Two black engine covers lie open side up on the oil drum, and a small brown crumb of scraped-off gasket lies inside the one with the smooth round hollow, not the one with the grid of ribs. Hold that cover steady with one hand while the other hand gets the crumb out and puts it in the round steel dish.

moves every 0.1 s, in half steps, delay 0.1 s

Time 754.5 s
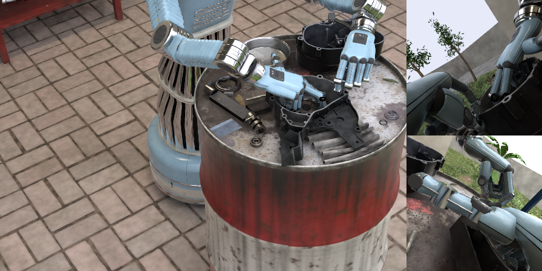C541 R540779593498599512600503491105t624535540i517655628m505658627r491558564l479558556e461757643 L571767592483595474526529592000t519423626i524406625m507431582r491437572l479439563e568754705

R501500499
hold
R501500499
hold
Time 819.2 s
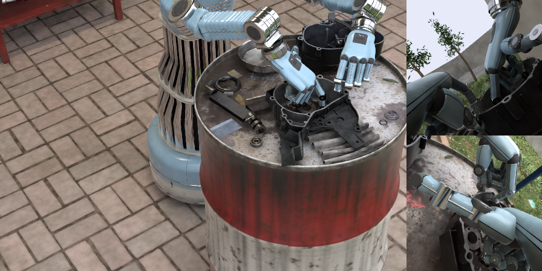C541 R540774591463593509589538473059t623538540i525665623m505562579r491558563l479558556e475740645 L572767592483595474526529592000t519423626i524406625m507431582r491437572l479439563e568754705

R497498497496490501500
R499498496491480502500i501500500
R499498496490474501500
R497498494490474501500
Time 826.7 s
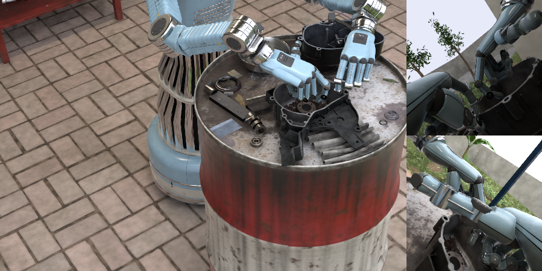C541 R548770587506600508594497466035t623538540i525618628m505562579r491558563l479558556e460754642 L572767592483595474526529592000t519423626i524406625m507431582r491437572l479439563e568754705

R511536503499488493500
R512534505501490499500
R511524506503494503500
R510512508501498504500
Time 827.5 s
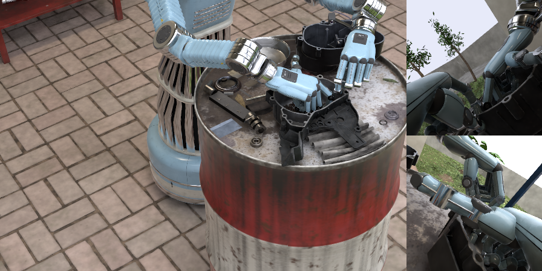C541 R551779588507599509597495475035t623538540i525618628m505562579r491558563l479558556e463757643 L572767592483595474526529592000t519423626i524406625m507431582r491437572l479439563e568754705

R500500503501500501500
R500502503
R501502501500500503500
R500500500500500503500
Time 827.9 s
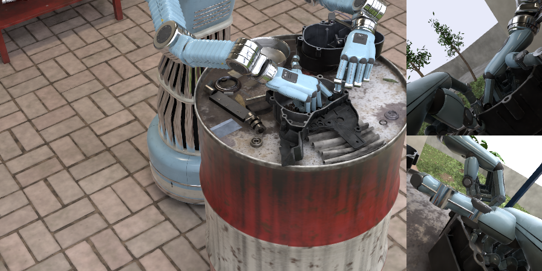C541 R551780589506599509597496475035t623538540i525618628m505562579r491558563l479558556e463757643 L572767592483595474526529592000t519423626i524406625m507431582r491437572l479439563e568754705

hold
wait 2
R499500501
R499502501
hold
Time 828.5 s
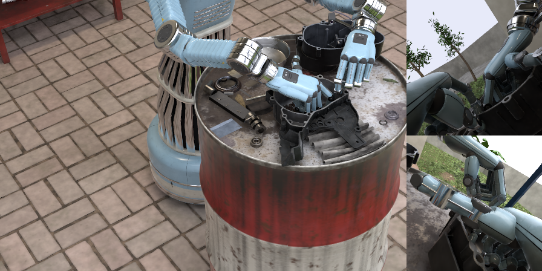C541 R551780589506599509597497475035t623538540i525618628m505562579r491558563l479558556e463757643 L572767592483595474526529592000t519423626i524406625m507431582r491437572l479439563e568754705

R499502501
R497502503501500501500
R497500500500502503500
R499500501500502503500
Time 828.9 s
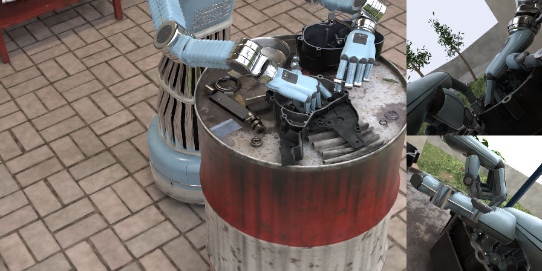C541 R551780589505599510597498475035t623538540i525617627m505562579r491558563l479558556e463757643 L572767592483595474526529592000t519423626i524406625m507431582r491437572l479439563e568754705

R499500501
hold
Ri500500499
hold
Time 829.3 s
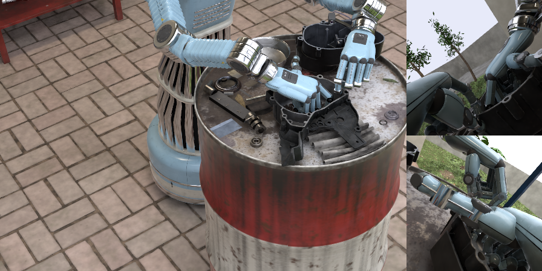C541 R550780589504599510597498474035t623538540i525617627m505562579r491558563l479558556e463757643 L572767592483595474526529592000t519423626i524406625m507431582r491437572l479439563e568754705

hold
R500500503501502501500i500500501
R498500504
R497498503499502501500
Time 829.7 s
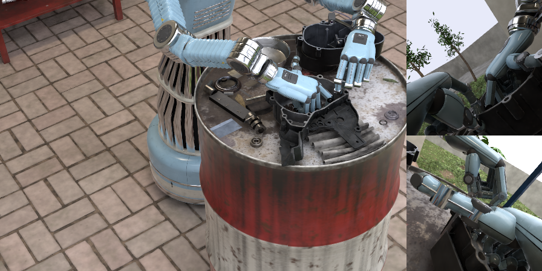C541 R550780589504599510596499473035t623538540i525617627m505562579r491558563l479558556e463757643 L572767592483595474526529592000t519423626i524406625m507431582r491437572l479439563e568754705

R497500503i500501501
R498500504500502500500
R498500504501504501500
R498500504i500499499
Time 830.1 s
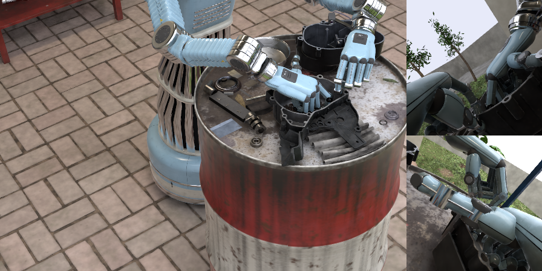C541 R550780590503599510596500471036t623538540i525618628m505562579r491558563l479558556e461757643 L571767592483595474526529592000t519423626i524406625m507431582r491437572l479439563e568754705

R498500504500502503500i500498499
R498500504500502503500i500498498
Ri500498499
R498498504500502500500
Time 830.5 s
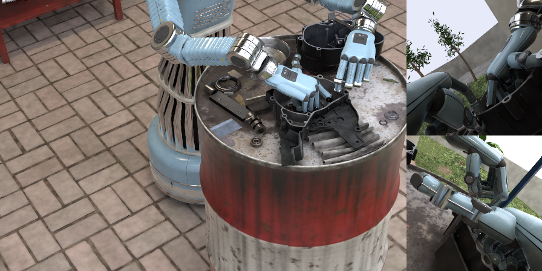C541 R550780590502600510595501470035t623538540i525617626m505562579r491558563l479558556e461757643 L572767592483595474526529592000t519423626i524406625m507431582r491437572l479439563e568754705

Ri500500501
hold
Ri500501501
hold
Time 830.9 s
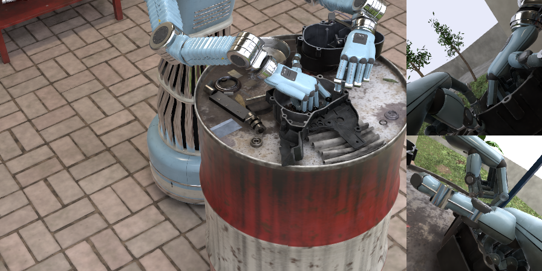C541 R550780591502600510595501469035t623538540i525616627m505562579r491558563l479558556e460758643 L572767592483595474526529592000t519423626i524406625m507431582r491437572l479439563e568754705

Ri500501500
hold
R500500500
R500500497
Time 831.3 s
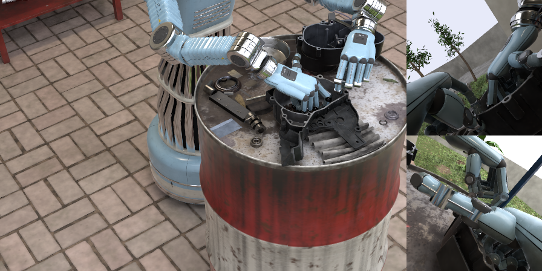C541 R550780591502600510595501469035t623538540i525617627m505562579r491558563l479558556e460758643 L572767592483595474526529592000t519423626i524406625m507431582r491437572l479439563e568754705

R500500497
R501500499
Ri500500501
hold
